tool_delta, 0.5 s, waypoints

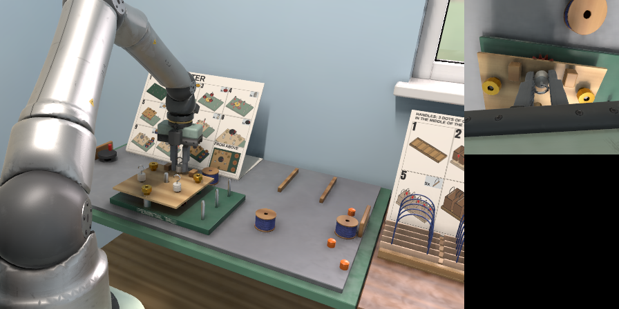R -120 457 1025, -1 100 0, 97 1 -24, 19. Base. Camera 539, 2 38 93, 100 -5 0

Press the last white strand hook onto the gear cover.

R500500502499500500515 B500500500
